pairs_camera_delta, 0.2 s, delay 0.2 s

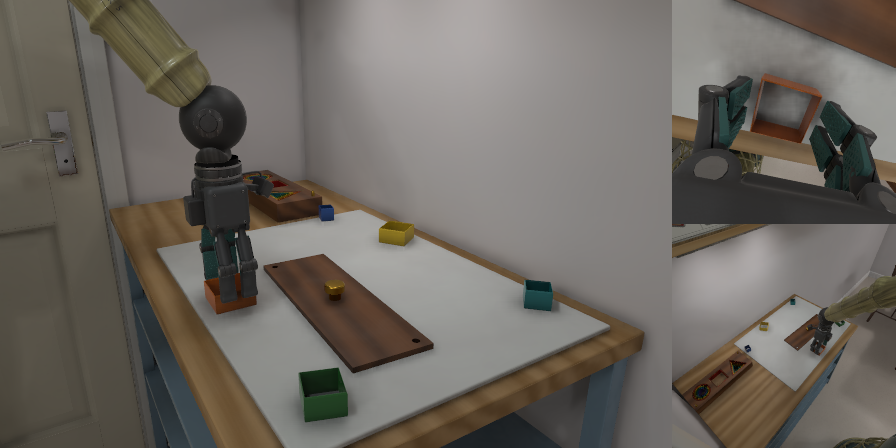R -156 80 746, 2 95 32, 47 27 -84, 75. Base. Camera 358, -2 -95 -32

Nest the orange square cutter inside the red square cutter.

position x=+0 y=+0 z=+0 rotation rx=+0.0 ry=+0.0 rz=-0.1 grip=-19 | base forward=+0 left=+0 turn_left=+0.0
